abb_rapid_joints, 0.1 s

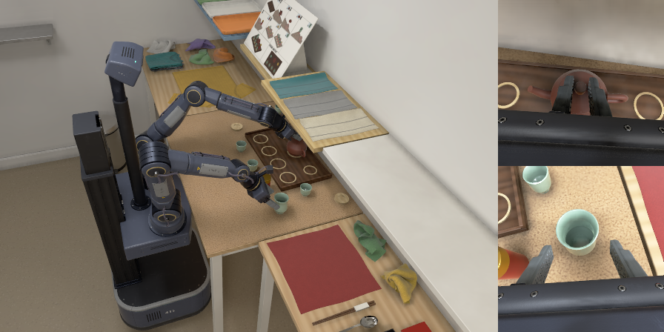R joints 11 -5 5 119 -38 26 23, 459 -317 878, 64 -8 -76, -14 -99 -1, 76. L joints -31 50 -5 61 -53 43 55, 709 -4 903, 74 4 -67, 5 -100 0, 19. Torso joints 314. Base. Camera -40 -1308 1993, 28 70 -65, 94 -34 3
T_ROB_R: MoveAbsJ [11.0,-4.6,4.6,119.4,-37.6,25.7,22.9], vmax, fine, tool0;
T_ROB_R: g_MoveTo 75.9;
T_ROB_L: MoveAbsJ [-31.3,50.1,-4.8,61.3,-53.1,43.1,55.5], vmax, fine, tool0;
T_ROB_L: g_MoveTo 19.3;
Set_torso [313.9];
Set_base [0.0,0.0,0.0];

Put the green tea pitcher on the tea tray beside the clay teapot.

T_ROB_L: g_MoveTo 26.8;
